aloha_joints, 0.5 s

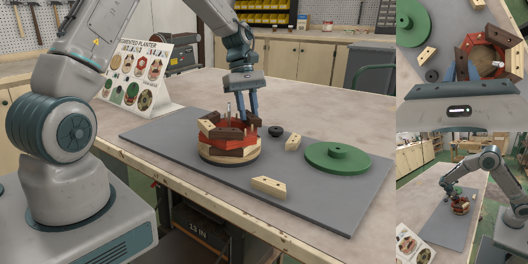R joints -18 36 -14 95 -14 61 -55, 564 -10 115, -15 -37 -92, -93 36 1, 27. Torso joints 601. Base. Camera -54 -531 426, 58 70 -41, 76 -65 -4
[-0.306, 0.631, -0.242, 1.660, -0.249, 1.072, -0.966, 0.24, 0.601, 0.000, 0.000, 0.000]

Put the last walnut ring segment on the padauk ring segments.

[-0.301, 0.642, -0.237, 1.660, -0.246, 1.062, -0.969, 0.34, 0.601, 0.000, 0.000, 0.000]
